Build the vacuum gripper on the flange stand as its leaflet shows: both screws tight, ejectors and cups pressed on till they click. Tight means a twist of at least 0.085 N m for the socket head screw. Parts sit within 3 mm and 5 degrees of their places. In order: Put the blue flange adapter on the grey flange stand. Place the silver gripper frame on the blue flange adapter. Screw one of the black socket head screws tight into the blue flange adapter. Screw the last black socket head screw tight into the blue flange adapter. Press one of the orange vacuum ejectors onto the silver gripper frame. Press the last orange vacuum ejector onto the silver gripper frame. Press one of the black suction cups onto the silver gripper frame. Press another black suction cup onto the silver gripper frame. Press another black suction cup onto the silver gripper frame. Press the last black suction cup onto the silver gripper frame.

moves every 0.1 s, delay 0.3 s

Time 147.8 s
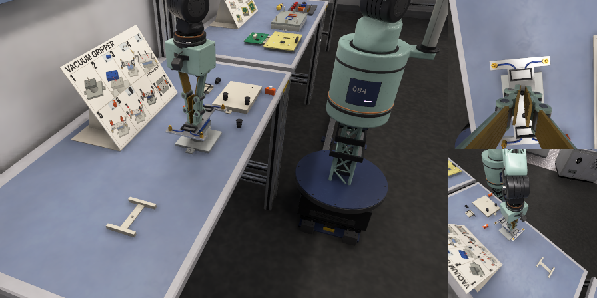C536 R478639489501600498419502559009e554484543

R500499501500500500514
R500499501500500500507
hold
hold
R501499500500496500500
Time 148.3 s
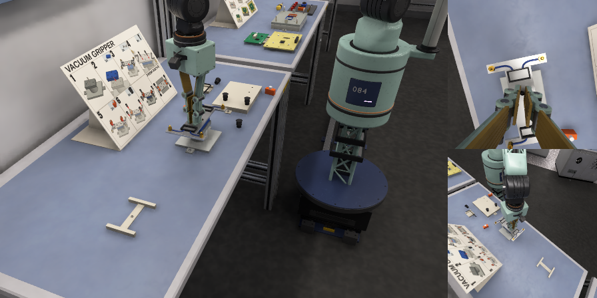C536 R478639489501600498423502564010e554483543

R501498500500482500500
R501496500500467500500
R500495499500460500500
R500497499500460500500
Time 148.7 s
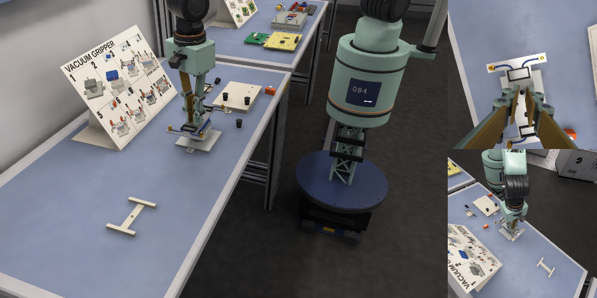C536 R478639489501600498421502562016e554483543

R500500500500461500500
R499500501500461500500
R499500500500461500500
R500500500500460500500
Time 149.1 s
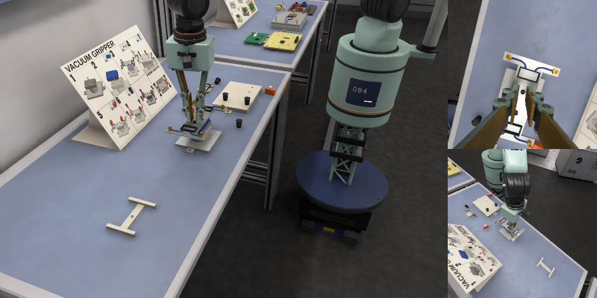C536 R478637489502600499401502511016e555483543

R500501500500460500500
R499500501500461500500
R499500501500461500500
R500500500500460500500
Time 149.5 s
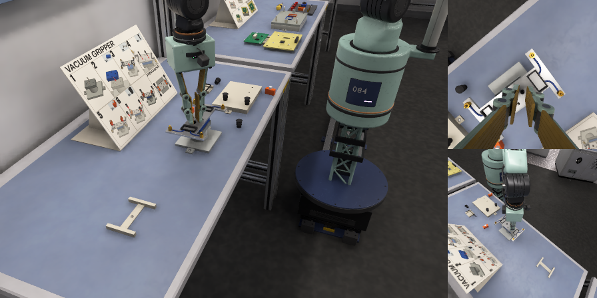C536 R478637489502600500413502452016e555483543

R501500499500460500500
R500500500500461500500
R500500500500461500500
R500500500500461500500
